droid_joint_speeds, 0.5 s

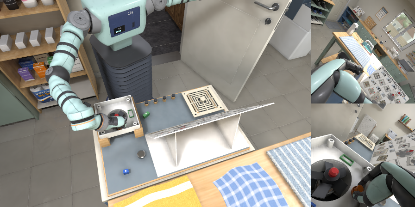R joints 66 56 -34 57 138 -107 -22, 585 -316 951, -15 7 -99, 37 93 1, 5, tips 13 25 104, 14 48 105, 6 37 53. L joints 19 84 36 93 -88 83 -121, 466 415 1278, 31 -95 -10, -86 -32 40, 81, tips 13 10 103, 18 -89 104, 3 -89 105. Torso joints 220. Base. Camera 984 -410 1630, -49 34 -80, 58 82 -1

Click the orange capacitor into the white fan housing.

[0.02, 0.02, 0.00, 0.03, 0.02, -0.02, 0.04, 1.00, 0.000, 0.000, 0.000, -0.001, 0.002, 0.001, 0.000, 0.000, 0.000, -0.01, 0.00, 0.01, 0.00, 0.00, 0.01, 0.00, 0.00, 0.000, 0.000, 0.000, 0.000, 0.000, 0.000, 0.000, 0.000, 0.000, 0.000, 0.000, 0.000, 0.000]
